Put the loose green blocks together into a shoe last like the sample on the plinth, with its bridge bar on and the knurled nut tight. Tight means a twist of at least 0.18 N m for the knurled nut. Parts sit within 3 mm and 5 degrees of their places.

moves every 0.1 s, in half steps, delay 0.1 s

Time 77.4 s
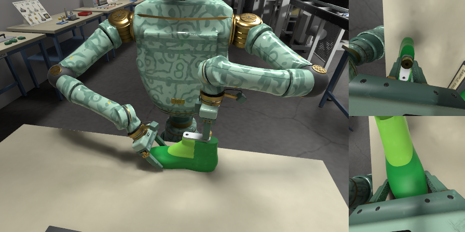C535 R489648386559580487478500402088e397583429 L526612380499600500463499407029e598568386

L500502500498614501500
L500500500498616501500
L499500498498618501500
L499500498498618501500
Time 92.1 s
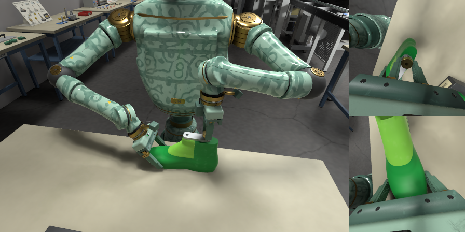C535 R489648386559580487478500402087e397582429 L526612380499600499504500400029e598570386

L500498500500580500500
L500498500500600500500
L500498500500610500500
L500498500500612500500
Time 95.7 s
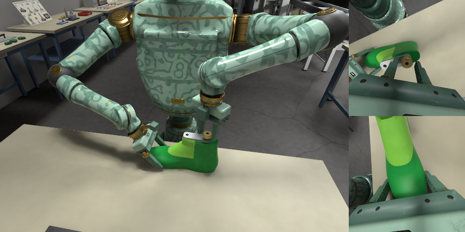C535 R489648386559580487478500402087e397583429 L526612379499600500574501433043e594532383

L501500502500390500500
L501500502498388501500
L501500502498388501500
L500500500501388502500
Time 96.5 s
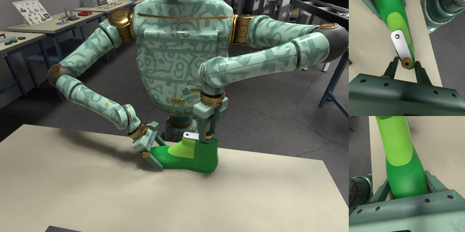C535 R489648386559580487478500402087e397583429 L526613380499600500559501580043e597542383

L500500500500388500500
L500500500500388500500
L501500502500388500500
L501500502500388500500
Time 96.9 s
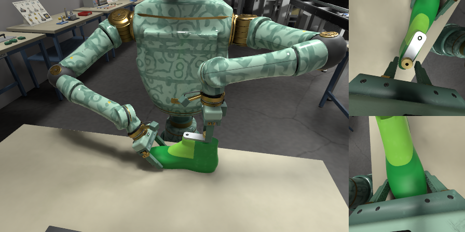C535 R489648386559580487478500402087e397583429 L526613379499600500482500598043e598547383

L501500502500388500500
L500500500498388501500
L501500502498388501500
L499500503500388500500
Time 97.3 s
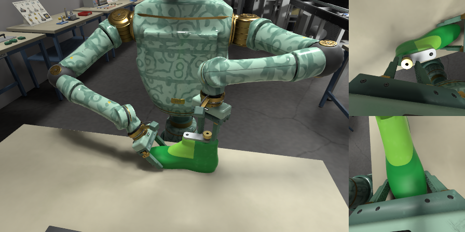C535 R489648386559580487478500402087e397583429 L526612379499600500423500563043e599551383

L499500503500388500500
L498500501500388500500
L500498500500388500500
L500498500500388500500
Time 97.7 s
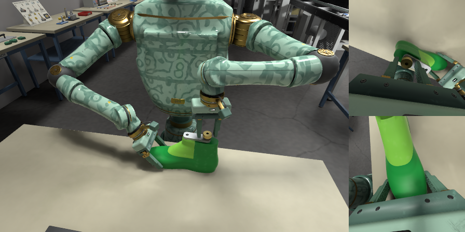C535 R489648386559580487478500402087e397583429 L526613379499600499403499477043e599558384

L501500502500388500500
L501502502500390500500
L501500502500388500500
L499500503500392500500
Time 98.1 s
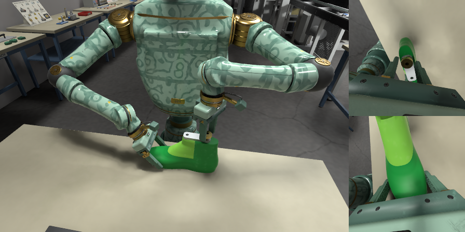C535 R489648386559580487478500402087e397583429 L526613380499600500449499414043e599565385

L499500503500414500500
L500500500500438500500
L500500500500468500500
L501500502500490500500
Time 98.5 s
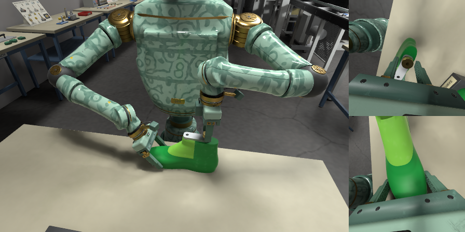C535 R489648386559580487478500402087e397583429 L526612379499600499504499400043e598569386

hold
hold
L500498500500500500460
L500498500500500500460
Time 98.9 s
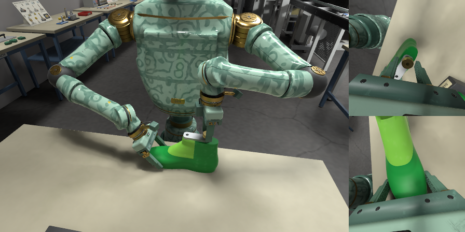C535 R489648386559580487478500402087e397583429 L526613380499600499505499400043e598569386

L500500500500500500462
hold
L501500502500504500500
L501500502500524500500
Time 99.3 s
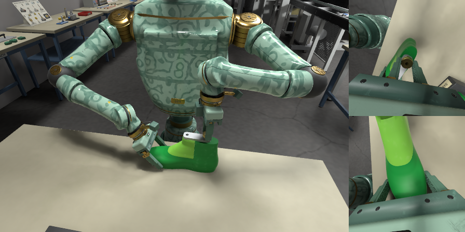C535 R489648386559580487479500402087e397582429 L526612379499600500505500400029e598569386

L501500502500550500500
L500500500500580500500
L500500500500600500500e502478495
L500500500500610500500
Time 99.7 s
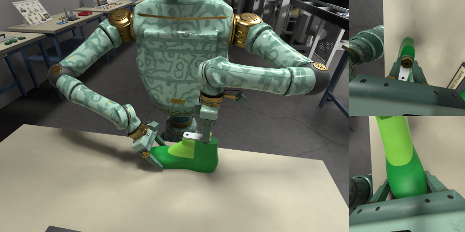C535 R489648386559580487478500402087e397582429 L526612380499600500463499407029e598566385

L502500499500612500500
L501500497498612501500
L501500497498612501500
L499500498498612501500
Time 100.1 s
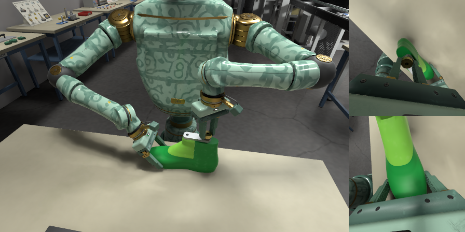C535 R489648386559580487478500402087e397583429 L526613380499600500404499472029e599559384

L499500498498612501500
L499500498498614501500
L499500498498612501500
L499500498498612501500
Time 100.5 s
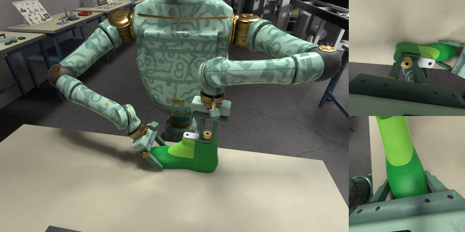C535 R489648386559580487478500402087e397583429 L527613380499600500414499551029e599552384

L497500499500612500500
L497500499499612498500
L497500499498612501500
L497500499498612501500
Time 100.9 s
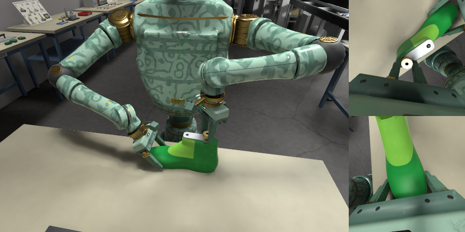C535 R489648386559580487478500402087e397583429 L527613380499600500477500597029e598547383

L498500501498614501500
L497498499498614501500
L498498501500612500500
L498498501498612501500
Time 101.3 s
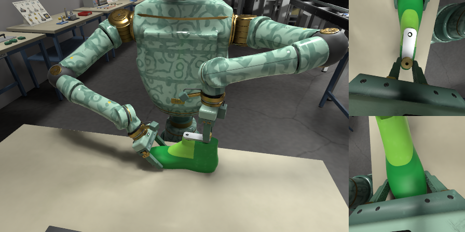C535 R489648386559580487478500402087e397583429 L526613380499600500555501584029e597542383

L498498501498612501500
L498498501499612498500
L498498501499612498500
L500498500500612500500
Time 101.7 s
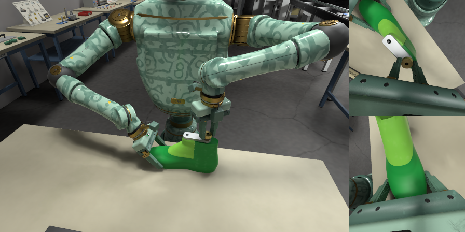C535 R489648386559580487478500402087e397583429 L526613380499600500596501528029e596538383

L500498500500612500500
L500498500500612500500
L500498500497608499500
L500498500497586499500
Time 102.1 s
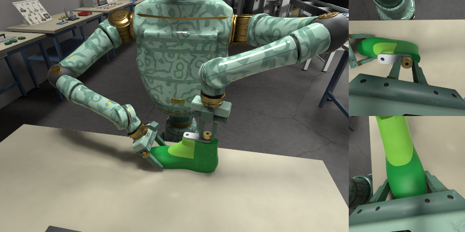C535 R489648386559580487478500402087e397583429 L526613380499600500587501450029e595534383

L500498500499562498514
L500498500500532500500
L500498500500512500500
hold
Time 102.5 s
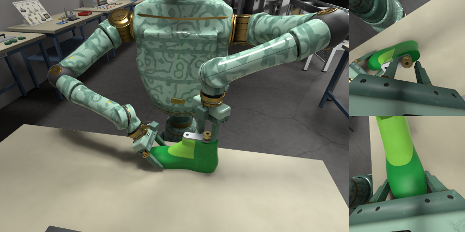C535 R489648386559580487478500402087e397583429 L526613380498600500561501421043e594531384

L502500499499496498500
L501500502500474500500
L501500502500448500500
L501500502500420500500
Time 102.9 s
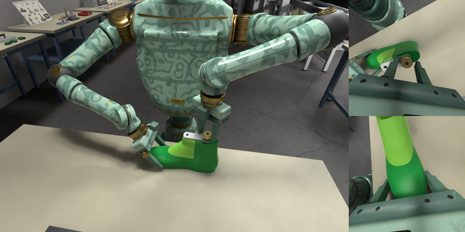C535 R489648386559580487478500402087e397583429 L526613380499600500570501429043e594532384

L500500500500398500500
L500498500501388502500
L501500502501386502500
L500500500500388500500
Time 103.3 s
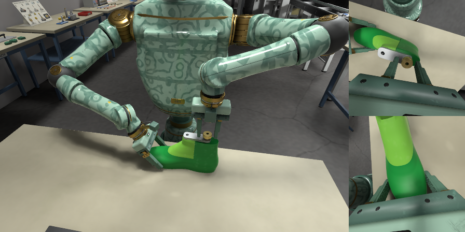C535 R489648386559580487479500402087e397583429 L526613380499600500600501504043e596536383

L500500500500388500500
L500500500500388500500
L501500502501388502500
L501500502499386503500
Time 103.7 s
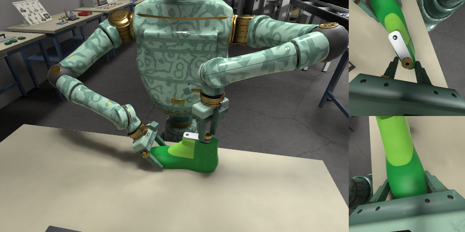C535 R489648386559580487479500402087e397583429 L526613379499600500573501568043e596539383

L501500502500386500500
L501500502500388500500
L498498501500388500500
L498498501500386500500
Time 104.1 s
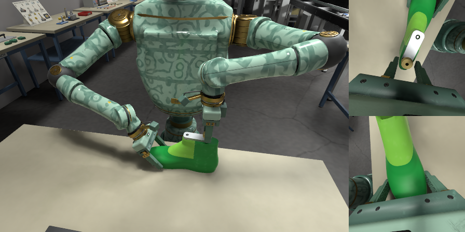C535 R489648386559580487479500402087e397583429 L526613380499600499501501600043e598545383

L500500500500386500500
L501500502500388500500
L501500502500388500500
L501500502500388500500
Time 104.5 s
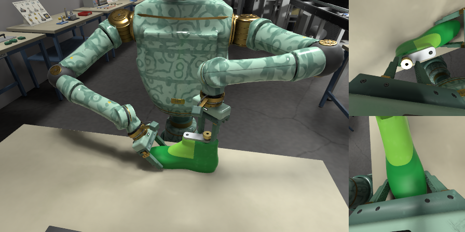C535 R489648386559580487479500402087e397583429 L526613380499600500421499561043e599551383

L501500502500388500500
L501500502500388500500
L500500500500388500500
L498500501500388500500
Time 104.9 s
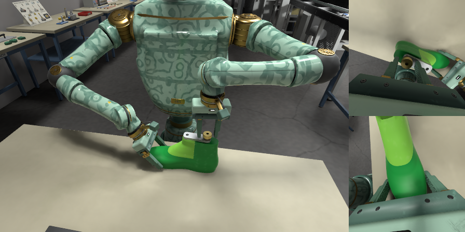C535 R489648386559580487479500402087e397583429 L526613380499600500401499485043e599557384

L498500501500386500500
L501500502500388500500
L501500502500392500500
L501500502500412500500
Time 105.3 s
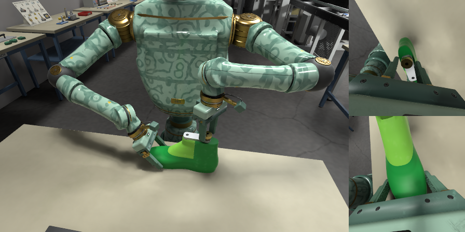C535 R489648386559580487479500402087e397583429 L526613380499600500435499424043e599562385

L499500503500438500500
L500500500500468500500
L500500500
hold
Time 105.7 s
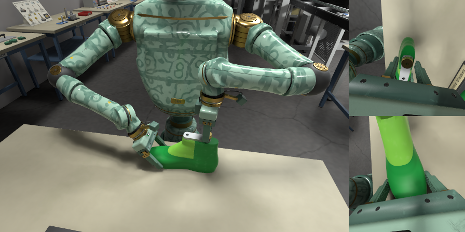C535 R489648386559580487479500402087e397583429 L526613379499600500469499405043e599566386

hold
L502498499
L502498499500500500460
L502498499500500500460
L500500500500500500471
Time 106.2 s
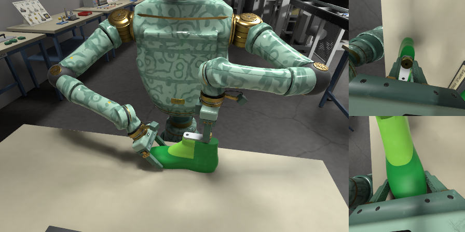C535 R489648386559580487479500402087e397583429 L526613379499600500469499405029e599566386

hold
L500500500500504500500
L500500500500526500500
L500500500500554500500
L500500500499582498500
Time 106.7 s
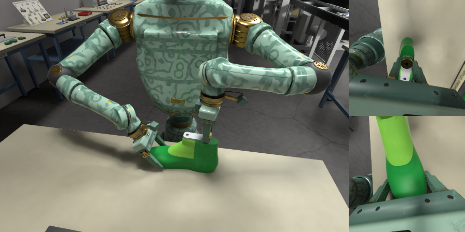C535 R489648386559580487479500402087e397583429 L526613379499600500457499410029e599565385

L502500499497604499500
L502500499500614500500
L501498497500616500500
L499498498500618500500
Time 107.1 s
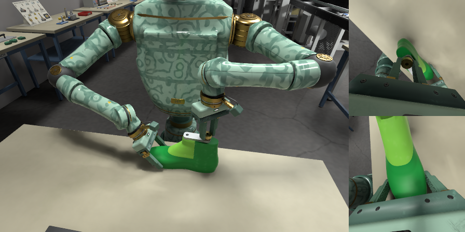C535 R489648386559580487479500402087e398583429 L526613379499600500407499462029e599560384

L500498500498618501500
L500498500498616501500
L500498500498618501500
L499498498500618500500
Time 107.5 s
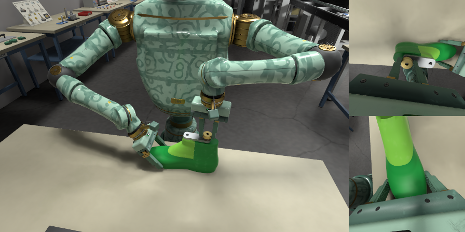C535 R489648386559580487478500402087e397583429 L527613379499600500411499545029e599553384

L499498498500616500500
L500498500498616501500
L500498500498618501500
L499498498497618499500
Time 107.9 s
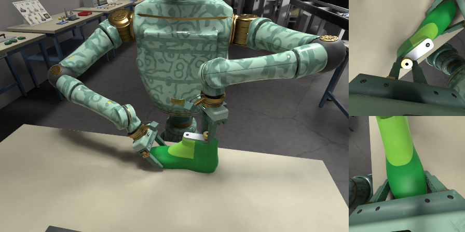C535 R489648386559580487478500402087e397583429 L526613379498600500485500599029e598546383

L499498498499614498500
L499498498500592500500
L502498499500564500500
L502498499498534501500
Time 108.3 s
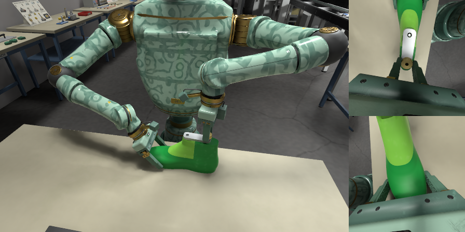C535 R489648386559580487478500402087e397583429 L526613379499600500548501588029e597542383

hold
L500498500500504500500
hold
hold
hold
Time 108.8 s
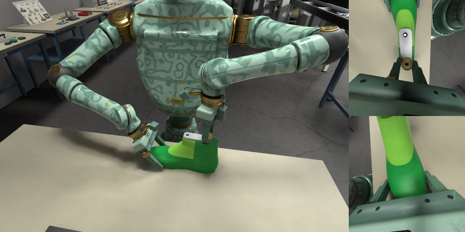C535 R489648386559580487479500402087e397583429 L526613379499600500553501585028e597541383

hold
L501498502
L501496502
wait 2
L501496502500514500500
L501496502500526500500
L501496502500530500500
L501496502500528500500
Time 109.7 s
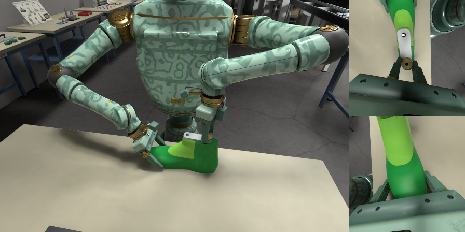C535 R489648386559580487479500402087e397583429 L526613379499600500562501579029e597541383

L501496502500520500500
hold
hold
L501498502500502500517
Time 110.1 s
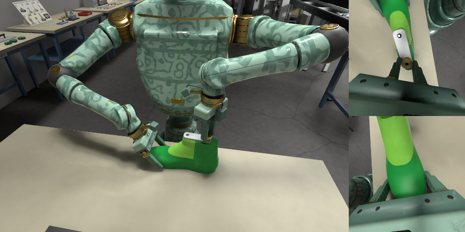C535 R489648386559580487479500402087e397583429 L526613379499600500569501572029e597540383

hold
hold
hold
hold
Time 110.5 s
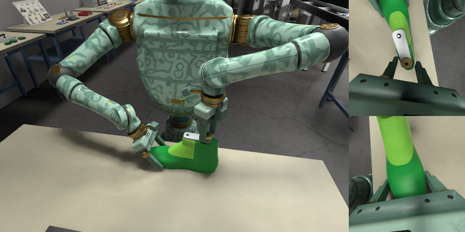C535 R489648386559580487479500402087e397583429 L527613379499600500570501572046e597540383

R500498500500502500500
R501498502500504500523 L500498500
hold
hold
hold
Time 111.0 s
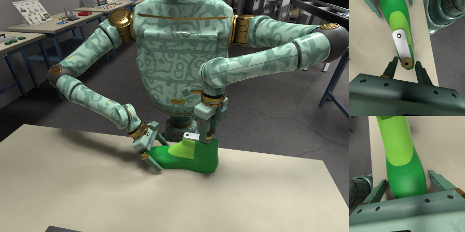C535 R489648387559580486477500403110e397583429 L527613379499600500570501572046e597540383

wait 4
R501502502
hold
hold
hold
R492490503 L501488502
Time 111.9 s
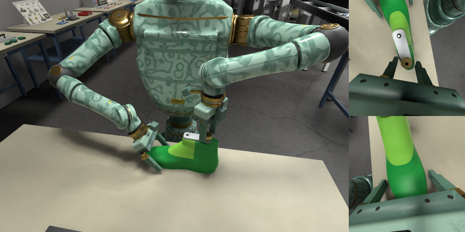C535 R489648387559580486477500403110e397583430 L527613379499600500570501572046e597540383

R482478504 L503474501
R470458507 L507454502
R459444511 L518442502
R444432516 L548442504
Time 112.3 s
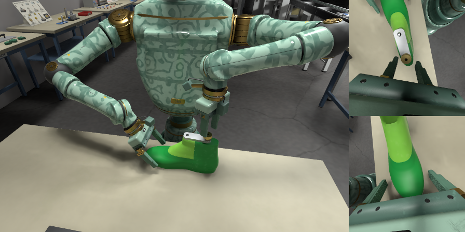C535 R483640388559579486477500403110e392578433 L528604379498600500570501572046e600535385

R433426521 L575454506
R422422527 L583468506500500500500
R418424532501500502500 L573480507
R424434530 L553486506
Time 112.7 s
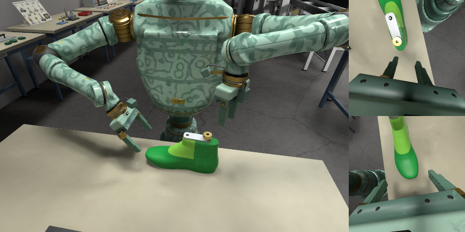C535 R468624393559580485476499403110e380566445 L544597380498600499570502572046e615532395

R437446525 L535490502
R454462519 L522496501500502500500
R468474512 L515498501
R481484507
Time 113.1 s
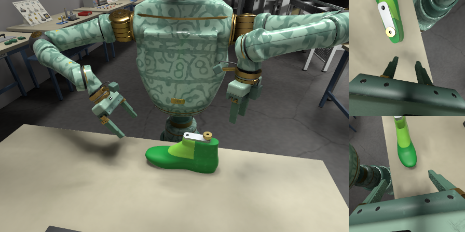C535 R457615397559580485476499403110e375560456 L549596381497600499571503571046e620533399

R489490504
hold
R498498501
hold
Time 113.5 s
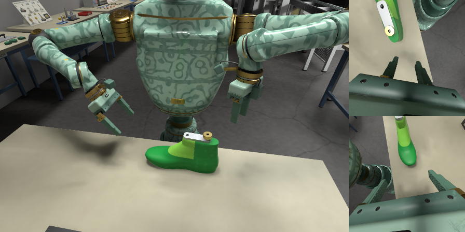C535 R456614398559580486477500403110e374559457 L549596381498600499570502571046e620532399

hold
hold
hold
hold
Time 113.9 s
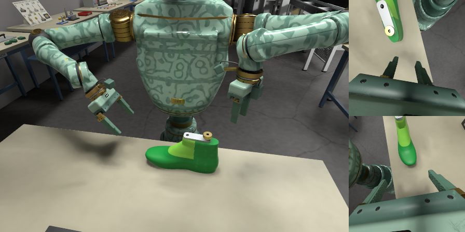C535 R456614398559580486477500403110e374559457 L549596381498600499570502571046e620532399

hold
hold
hold
hold
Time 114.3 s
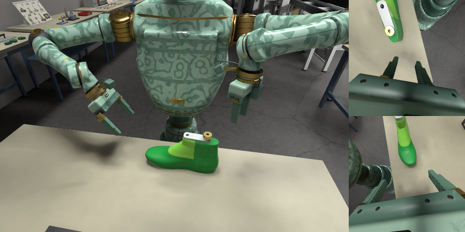C535 R456614398559580486477500403110e374559457 L549596381498600499570502571046e620532399

done
